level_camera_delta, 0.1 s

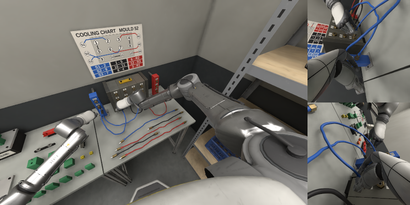R -258 637 533, -33 83 44, -88 -11 -45, 0, tips 18 40 122, 19 62 124, 7 48 70, -12 46 61. L -458 619 424, -50 75 44, -62 4 -78, 11, tips 16 -31 122, 18 -71 124, 7 -47 81, -11 -43 71. Base. Camera 713, 0 73 69, 100 0 0

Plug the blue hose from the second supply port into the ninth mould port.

R499499502500500500500t501505498i501495498m500500500r500500500 L500500500500500500499t500500500i500500500m500500500r500499499 B500500500
